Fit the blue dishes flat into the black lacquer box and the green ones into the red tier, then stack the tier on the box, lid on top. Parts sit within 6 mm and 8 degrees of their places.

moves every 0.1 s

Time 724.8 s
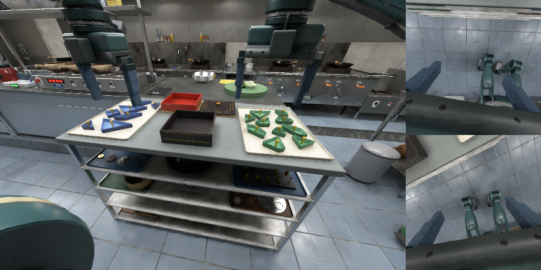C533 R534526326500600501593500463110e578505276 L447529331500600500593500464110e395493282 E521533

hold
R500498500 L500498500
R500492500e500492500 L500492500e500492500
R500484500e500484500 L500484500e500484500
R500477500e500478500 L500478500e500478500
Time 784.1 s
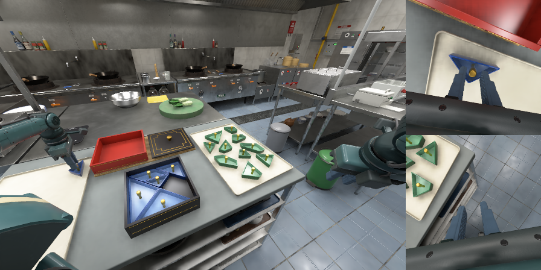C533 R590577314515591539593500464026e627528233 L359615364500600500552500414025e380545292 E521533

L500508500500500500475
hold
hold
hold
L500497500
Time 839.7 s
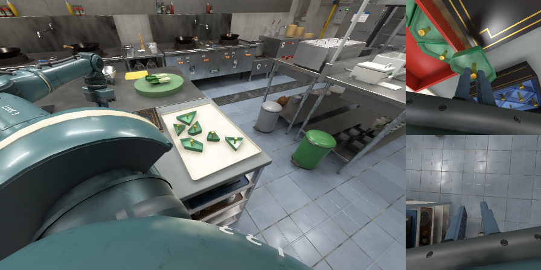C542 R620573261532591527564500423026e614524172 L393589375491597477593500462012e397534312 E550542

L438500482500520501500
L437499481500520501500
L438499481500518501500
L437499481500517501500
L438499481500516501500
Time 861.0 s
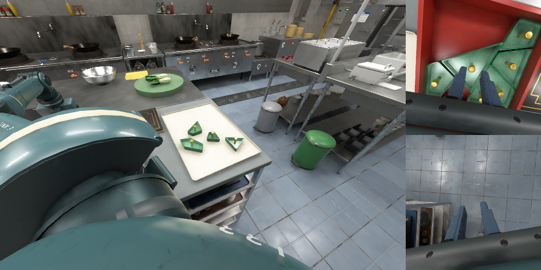C542 R620573261532591527564500423026e614524172 L356599378496599512592499539026e394542305 E550542

L539462498499507499500
L555477497499511499500
L565491496498515499500
L570500495497518499500
L571501495497521499500
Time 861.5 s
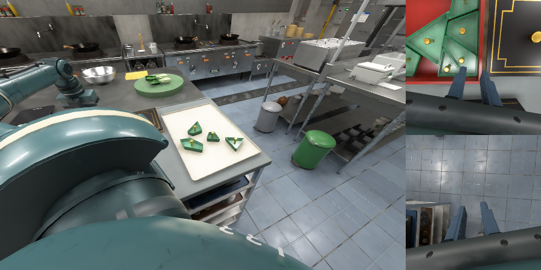C542 R620573261532591527564500423026e614524172 L383591376498599510598500519026e391536295 E550542

L571501495497522499500e500502501
L570500495496523499500e502503508
L571501496496525499500
L571501496496526500500
L569500495496527500500
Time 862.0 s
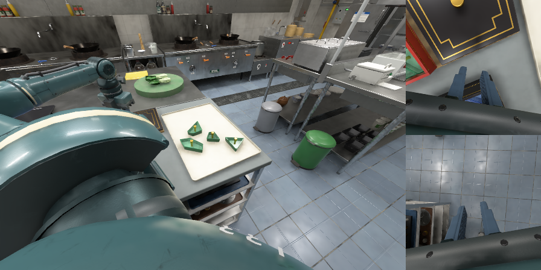C542 R620573261532591527564500423026e614524172 L422591374501600504596500471026e392536300 E550542

L570500495496528500500
L568500495497527501500
L569500495497527502500e519504539
L568501495497527502500e525506543
L568500496497528502500
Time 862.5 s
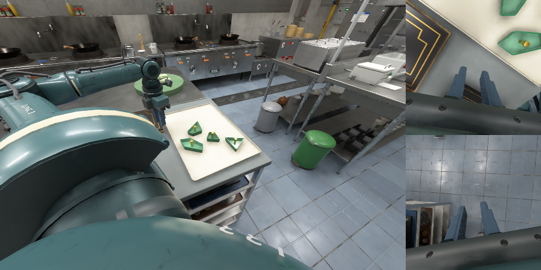C542 R620573261532591527564500423026e614524172 L458591371498600498570500429026e401537319 E550542

L568501495497527502500
L568500495498526502500
L568500495498525502500
L568500496499525502500
L567500496499523503500
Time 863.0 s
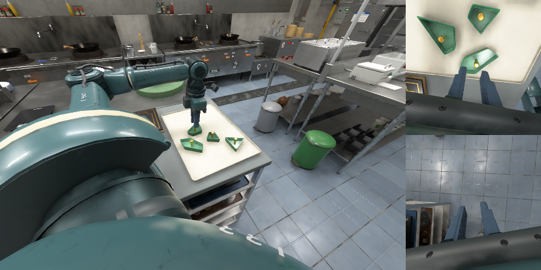C542 R620573261532591527564500423026e614524172 L494591369492600497530499405026e425540342 E550542

L568500496500522503500
L568500496500520502500e563503524
L567501496500519502500e563500517
L564507497500516502500e563502511
L560515497501514501500e558505505
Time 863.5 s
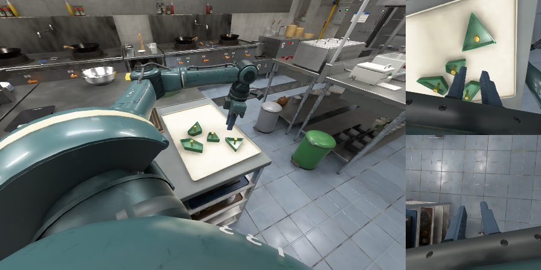C542 R620574261532591527564500423026e614524172 L529592366486599500496499400026e459542354 E550542

L540524498501508500500e539508501
L519527499
L505520501
L501508501
hold
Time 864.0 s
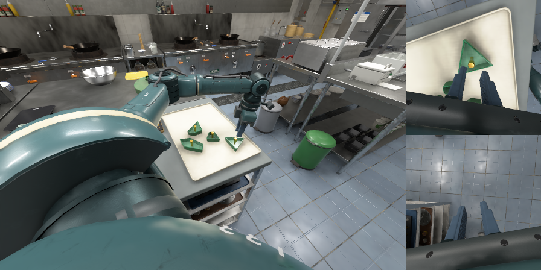C542 R620573261532591527564500423026e614524172 L537601366486599501492500400026e470545354 E550542

L499500500
L499501501
L497511502
L496521504
L496525504
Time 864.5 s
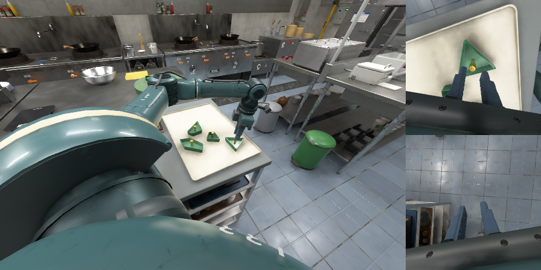C542 R620573261532591527564500423026e614524172 L536605367486599501492500400026e469547354 E550542

L498522502
L499514500
L500507500500499500475
hold
hold
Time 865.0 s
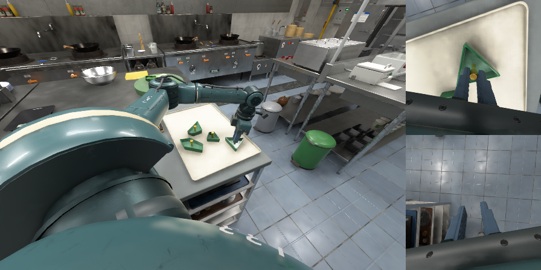C542 R620573261532591527564500423026e614524172 L536612367486599501493500400013e469549354 E550542

hold
L500497500
L500481500
L499463500
L493449501e491478502
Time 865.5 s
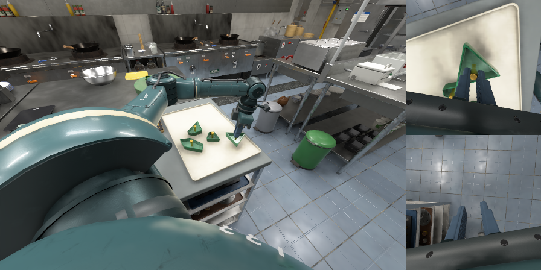C542 R620573261532591527564500423026e614524172 L535602367486599501493500400012e469547354 E550542

L483445503
L464458507500501500500
L447477510
L437492512
L435497512
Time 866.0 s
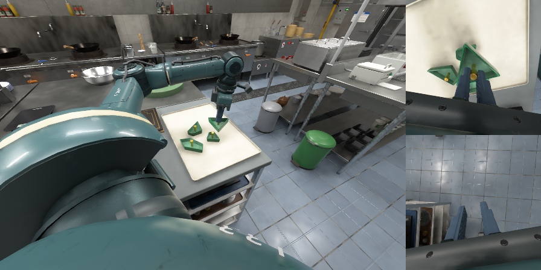C542 R620573261532591527564500423026e614524172 L512587372487599501492500400012e449540352 E550542

L435500512
L435500512500501501500
L434500512
L434500512
L435500513500501500500
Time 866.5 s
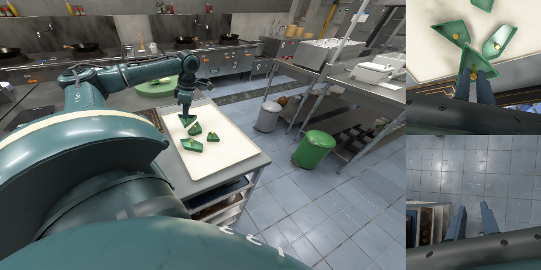C542 R620573261532591527564500423026e614524172 L477587378486599501491500400012e422539341 E550542

L435500513
L436500512
L435499512501501501500e472500472
L435499512e476502473
L435500513
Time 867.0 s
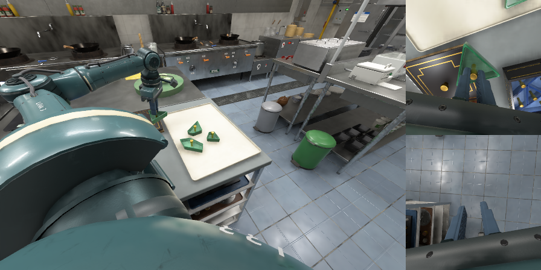C542 R620573261532591527564500423026e614524172 L443587385487599501489500401012e406538325 E550542

L434500513
L434500512501501501500
L434499512
L435499513
L435500513500501501500e498502496
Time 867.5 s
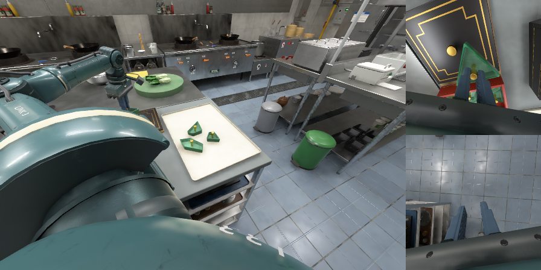C542 R620573261532591527564500423026e614524172 L408587391487599501488500401012e400536317 E550542

L435500513
L435500513501501501500
L438499512
L449499510
L463499508
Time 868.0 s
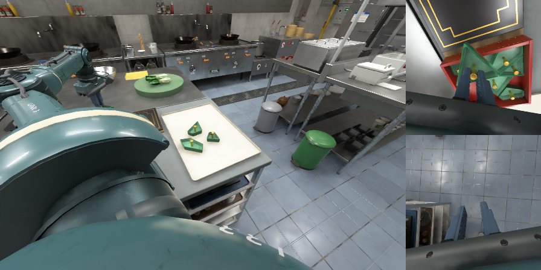C542 R620573261532591527564500423026e614524172 L378587397488599502487500401012e403537322 E550542

L481500505
L494500503
L500500501500500501500
hold
hold
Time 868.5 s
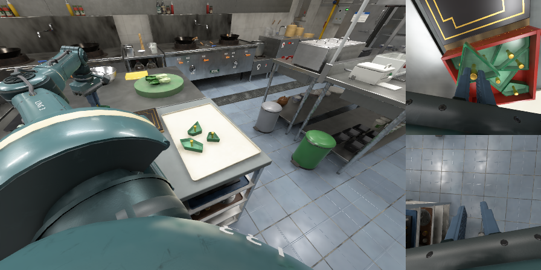C542 R620573260532591527564500423026e614524172 L375587398486599502487500401012e405537325 E550542

B493502500
B479505500
L499500500 B464509500
B452512500
B445514500
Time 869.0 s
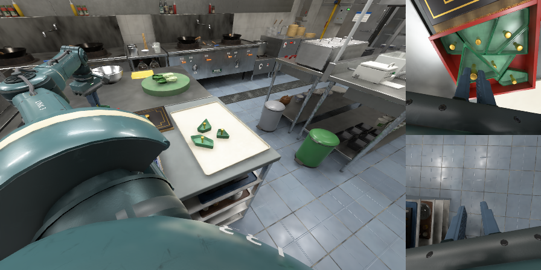C542 R620573261532591527564500423026e616524173 L375587398486599502487500401012e408537326 E550542

B442514500
B444514500
B450513499
B460510499
B474506500
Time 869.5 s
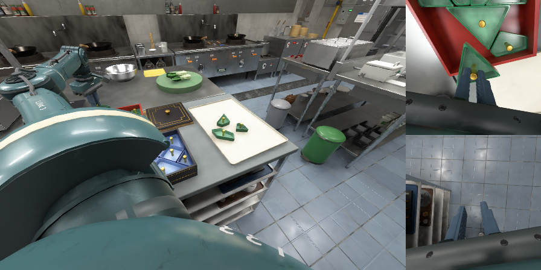C542 R620573261532591527564500423026e616524173 L375587398487599502487500401012e408537326 E550542

B489503501
hold
hold
hold
hold
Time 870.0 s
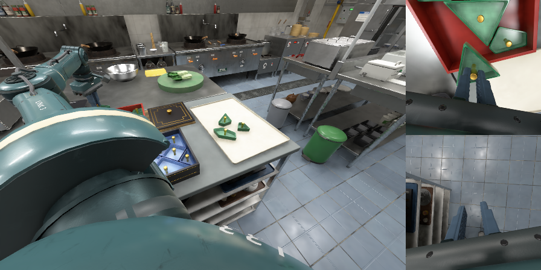C542 R620573261532591527564500423026e614524172 L375587398487599502487500401012e406537325 E550542

hold
hold
L501507501
L502514502
L504518503
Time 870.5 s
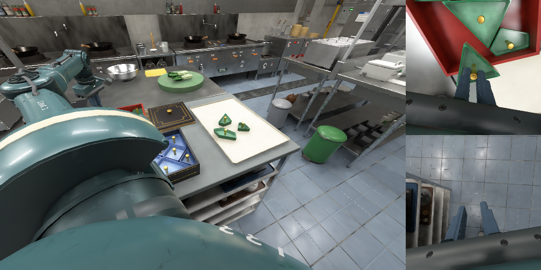C542 R620573261532591527564500423026e614524172 L375590398487599502487500401012e406537326 E550542

L504519502
L503522501
L501525500
L500525500
L500523499
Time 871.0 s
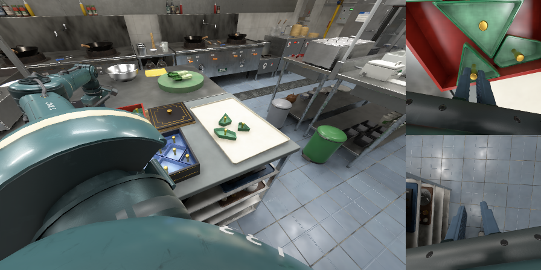C542 R620573261532591527564500423026e614524172 L376603399486599502487500401012e406540326 E550542

L500519496
L500516494
L499511495
L500506498
hold
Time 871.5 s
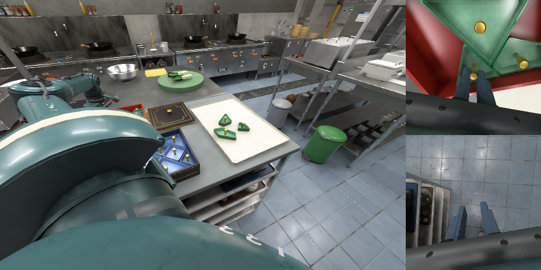C542 R620573261532591527564500423026e614524172 L376609397486599502487500401012e406541325 E550542

L500501500
hold
hold
L500501500500500500515
L500501500500500500513
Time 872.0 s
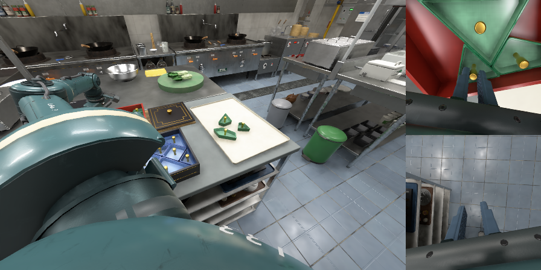C542 R620573261532591527564500423026e614524172 L376609397486599502487500401016e406541326 E550542

hold
hold
L500496500
L500480500
L503462500500499500500
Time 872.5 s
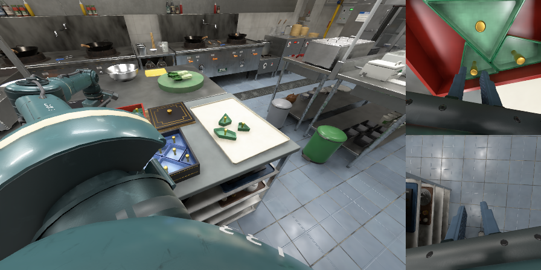C542 R620573260532591527564500423026e614524172 L376604397486599502487500401025e405540325 E550542

L518455501500495499500
L536460503500491498500
L554476505500484497500
L564491505500476495500
L570499506500471494500
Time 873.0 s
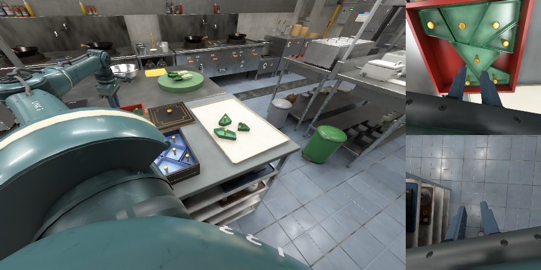C542 R620573261532591527564500423026e614524172 L400590399491600499515501401025e404537323 E550542

L570501506501468493500
L571500506502466493500
L569500505502464493500
L570500506503462493500
L570500506504460493500
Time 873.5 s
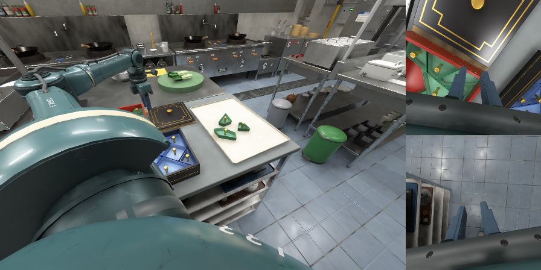C542 R620573261532591527564500423026e614524172 L436590402501600502571500430025e409537329 E550542

L569500506506459494500
L569500506506458495500
L568500506506459496500
L568500506506460497500
L568500506507460498500
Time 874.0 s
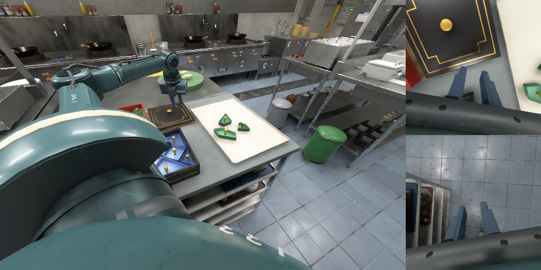C542 R620573261532591527564500423026e614524172 L472590405501599516600500497025e419539339 E550542

L568499506507461500500e544503529
L567500506506463501500e554501529
L567500506506464501500e562500527
L567500506505467502500e571500522
L567500506505470503500e577500515
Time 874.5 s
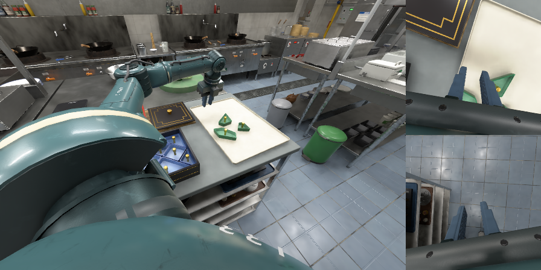C542 R620573260532591527564500423026e614524172 L504590408486596522585500553025e450540352 E550542

L565506506504474503500e582502507
L559514505503479502500e578506498
L541523503502487501500e556510494
L519528502e527511495
L505520502
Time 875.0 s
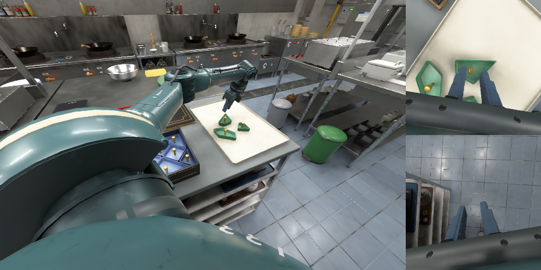C542 R620573261532591527564500423026e614524172 L529599410476595521564500577025e483543352 E550542

hold
hold
hold
L498513500
L498524499500500501500
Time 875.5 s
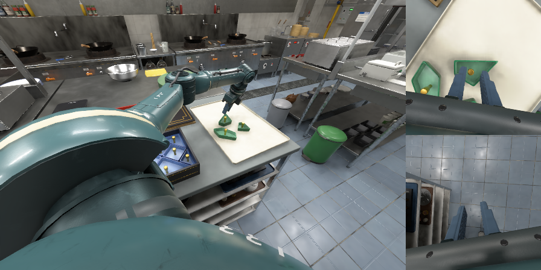C542 R620573261532591527564500423026e614524172 L529603410476595521565500576025e483544352 E550542

L498528498
L500522499
L499514500
L500507500500501500475
hold
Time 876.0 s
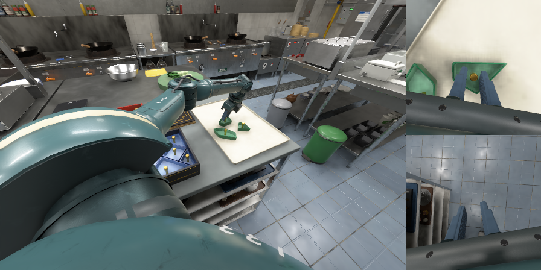C542 R620573261532591527564500423026e614524172 L529611409475595521565500576018e484549352 E550542

L500501500500500500500
L500500500
L500497500
L500481500
L497462500
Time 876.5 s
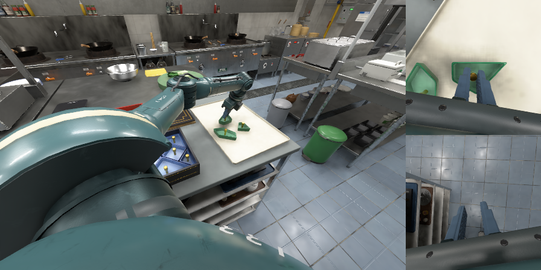C542 R620573260532591527564500423026e614524172 L529606409475595521565500576012e483548352 E550542

L485451500500501500500
L469451500
L450467501500503500500e445484505
L438486501499505500500e437491501
L432498501499507500500e433497494
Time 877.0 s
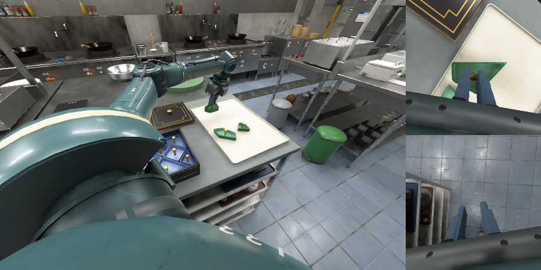C542 R620573261532591527564500423026e614524172 L507590410477595523569500572012e461540354 E550542

L432501501499507500500
L431500501500508500500
L432500501500509501500
L432500501500509501500
L433500501500509500500
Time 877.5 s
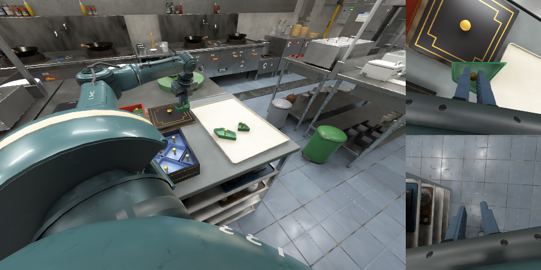C542 R620573261532591527564500423026e614524172 L471590411481595526580500560012e429540345 E550542

L432500501500509500500
L432500501500509500500
L432499501500510501500
Re500500500 L432499501501510501500e470501471
L431500502501510501500
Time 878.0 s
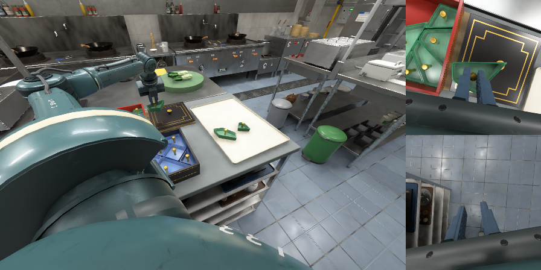C542 R620573261532591527564500423026e614524172 L438590411485594529589500546012e409538329 E550542

L432501502500509500500
L431500501500509501500
L432499501501509501500
L431499501501508501500
L431500502500508501500
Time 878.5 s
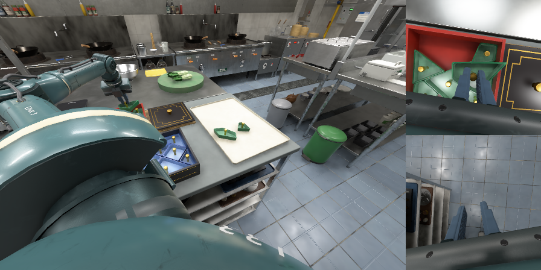C542 R620573261532591527564500423026e614524172 L399590412491595531595500530012e401539320 E550542

L433500502500507501500
L436501501500506501500
L451506501500504501500
L468512501500502501500
L486510501
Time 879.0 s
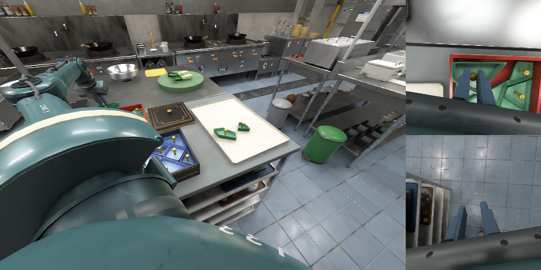C542 R620573260532591527564500423026e614524172 L373594413493595532597499522012e405540325 E550542

L495504500500501501500
hold
hold
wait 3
L501500501
hold
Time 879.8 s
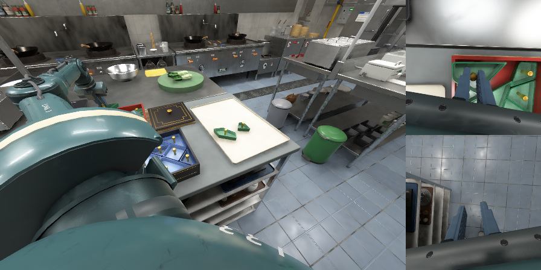C542 R620573261532591527564500423026e614524172 L373594413493595532598500521012e406540326 E550542

L501500500
hold
hold
L502501500
L504505500
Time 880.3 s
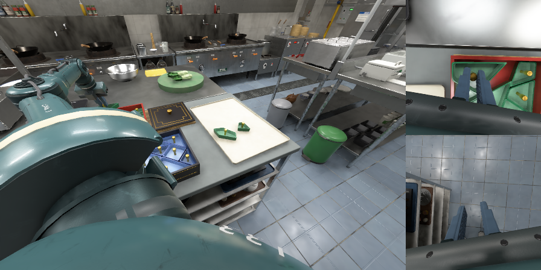C542 R620573261532591527564500423026e614524172 L374594413493595532598500522012e406540326 E550542

L503512500
L501519500
L500523500
L500522500500501499500
L498520500
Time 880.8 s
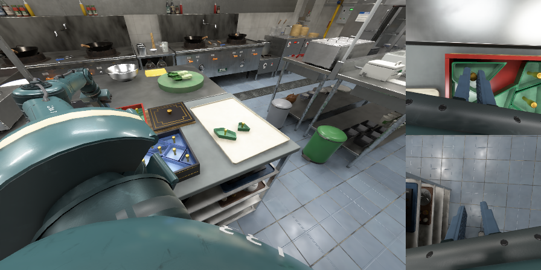C542 R620573261532591527564500423026e614524172 L374604413493595532598500521012e406543326 E550542

L496516501
L497511501
L499506501
hold
hold
